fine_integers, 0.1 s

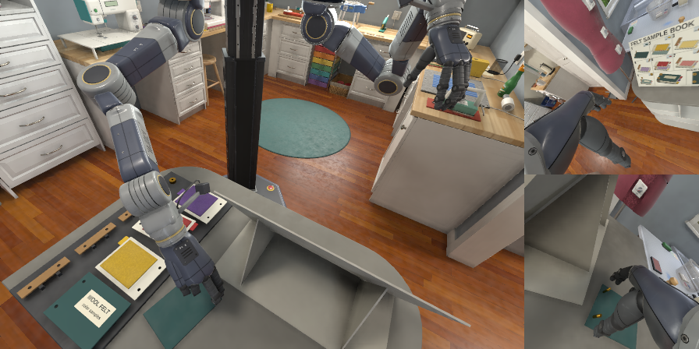R 662 -212 52, 0 0 -100, 82 57 0, 90, tips 15 -6 125, 24 99 126, 6 99 125, -10 41 66, -21 39 59. L 451 348 377, 0 0 -100, -100 0 0, 96, tips 15 12 123, 21 -106 124, 4 -106 125, -13 -107 122, -28 -104 102. Base. Camera 901 -167 597, -70 20 -69, 21 97 7
66221,-21234,5239,14645,27783,31,9032,1505,-634,12460,2385,9913,12555,648,9884,12527,-959,4056,6585,-2142,3898,5943,45129,34805,37703,22199,-22197,-10,9600,1505,1200,12308,2110,-10566,12423,399,-10620,12530,-1254,-10689,12155,-2814,-10437,10222,0,0,0

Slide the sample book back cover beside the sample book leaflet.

66240,-21250,5251,14643,27781,33,8896,1510,-631,12455,2233,10023,12553,598,9134,12427,-960,4059,6561,-2126,3916,5919,45108,34795,37706,22206,-22203,-1,9600,1505,1200,12308,2110,-10566,12423,399,-10620,12530,-1254,-10689,12155,-2814,-10437,10222,10,-1,4
